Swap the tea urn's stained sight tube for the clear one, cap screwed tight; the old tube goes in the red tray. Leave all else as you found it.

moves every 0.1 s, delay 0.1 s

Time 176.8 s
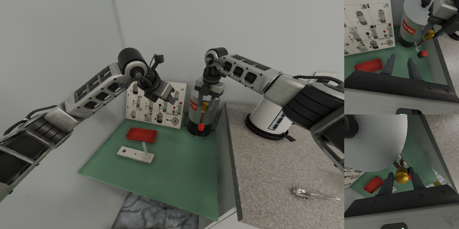C540 R539580359500600500570501428043e575534298 L498564350539579547577500436034e417556301 E505540

R500500500500555500500
R500500500499555500500
R500500500499554500500
R500500500500554500500
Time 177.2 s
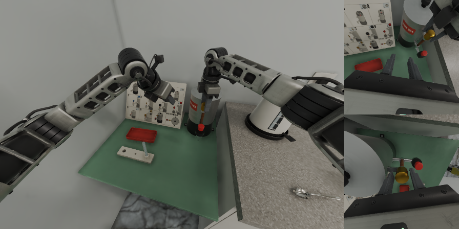C540 R539580359500600500485500401043e575535298 L498564350539579547577500436034e417556301 E505540

R500500500500554500500
R500500500500539500500
R500500500500516500500
R500500500500503500500
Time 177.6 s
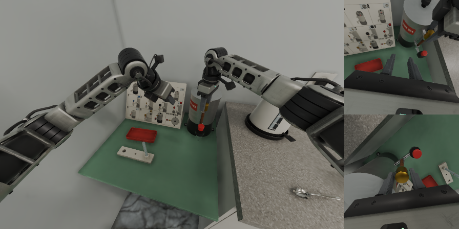C540 R538580359500600500436500423043e574536298 L498564350539579547577500436034e417556301 E505540

R500500500500500500460
R500500500500500500460
R501500501500500500490
R501500501500500500490
R500500500501500500490
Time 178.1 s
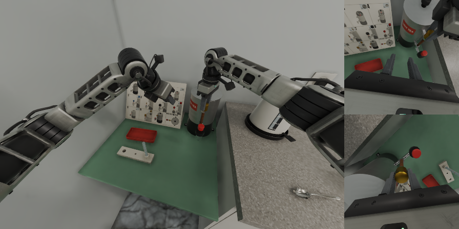C540 R538580359500600500436500424032e574536298 L498564350539579548577500436034e417556301 E505540

hold
hold
hold
hold
R500500500500477500500
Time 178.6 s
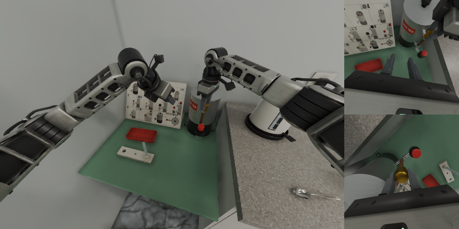C540 R538580359500600500435500424032e575536298 L498564350539579547577500436034e417556301 E505540

R500500500500454500500
R500500500500446500500
R500500501500446500500
R500500501500446500500
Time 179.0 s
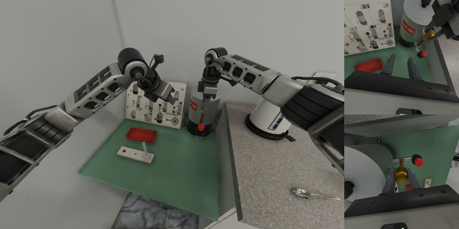C540 R538580359500600500504500400032e575535298 L498564350539579548577500436034e417556301 E505540

R500500501500445500500
R500500501500445500500
R500500501500445500500
R500500501500446500500
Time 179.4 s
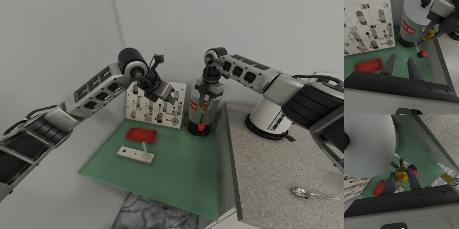C540 R538580359500600500576500435032e575534298 L498564350539579548577500436034e417556301 E505540

R500500501500446500500
R500500501500445500500
R500500501500445500500
R500500501500445500500
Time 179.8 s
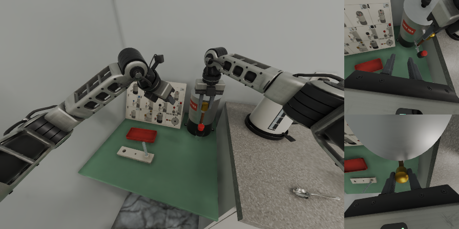C540 R538580359500600500600500501032e575533298 L498564350539579548577500436034e417556301 E505540

R500500501500445500500
R500500501500446500500
R499500501500446500500
R499500501500445500500
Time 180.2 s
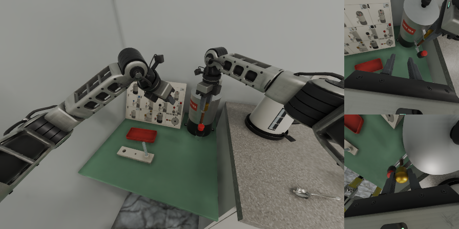C540 R539580359500600500560500580032e575532298 L498564350539579548577500436034e417556301 E505540

R499500500500445500500
R499500500500445500500
R499500500500445500500
R499500500500445500500
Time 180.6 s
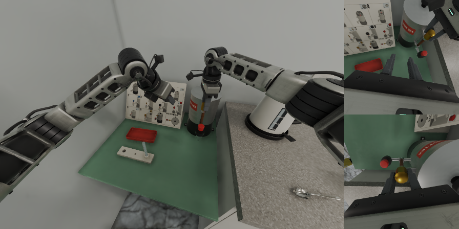C540 R539580359500600500482500598032e575532298 L498564350539579547577500436034e417556301 E505540

R499500500500445500500
R499500500500446500500
R499500500500446500500
R499500500500445500500
